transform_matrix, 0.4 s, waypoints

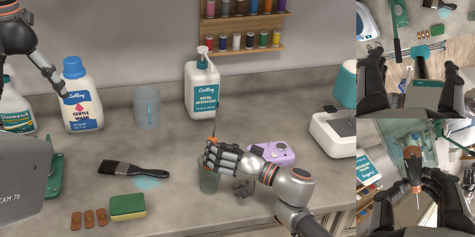R 632 -249 1052, 48 88 3, -86 45 25, 25, tips 0 -23 145, 23 21 146, 0 20 146, -23 19 146. L 465 134 1319, 0 0 -100, 0 -100 0, 126, tips 0 76 145, 23 -74 147, 0 -74 147, -23 -74 147. Base. Camera -93 -245 1670, 81 10 -58, 12 -99 -1
right matrix: -0.206 -0.855 0.475 0.632 0.140 0.455 0.880 -0.249 -0.969 0.248 0.026 1.052; gripper: 0.025; thumb: 0.000 -0.023 0.145; index: 0.023 0.021 0.146; middle: 0.000 0.020 0.146; ring: -0.023 0.019 0.146
left matrix: 1.000 0.000 0.001 0.465 0.000 -1.000 0.000 0.134 0.001 0.000 -1.000 1.319; gripper: 0.126; thumb: 0.000 0.076 0.145; index: 0.023 -0.074 0.147; middle: 0.000 -0.074 0.147; ring: -0.023 -0.074 0.147
base: 0.000 0.000 0.000

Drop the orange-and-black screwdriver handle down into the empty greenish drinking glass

right matrix: -0.205 -0.856 0.475 0.625 0.139 0.455 0.879 -0.260 -0.969 0.247 0.026 1.060; gripper: 0.039; thumb: 0.000 -0.032 0.145; index: 0.023 0.031 0.147; middle: 0.000 0.030 0.146; ring: -0.023 0.030 0.146
base: 0.000 -0.001 0.000
